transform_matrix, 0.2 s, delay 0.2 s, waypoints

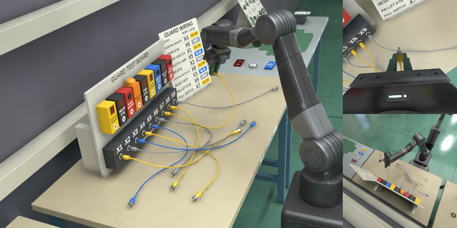R 584 -403 213, 31 -21 -93, -56 -83 0, 15. Base. Camera -36 1201 914, 42 -78 -46, -90 -42 -10
matrix: 0.770 -0.559 0.306 0.584 -0.519 -0.829 -0.210 -0.403 0.371 0.003 -0.929 0.213; gripper: 0.015
base: 0.000 0.000 0.000

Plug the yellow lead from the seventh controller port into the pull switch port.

matrix: 0.888 -0.293 0.354 0.639 -0.274 -0.956 -0.105 -0.368 0.370 -0.003 -0.929 0.226; gripper: 0.000
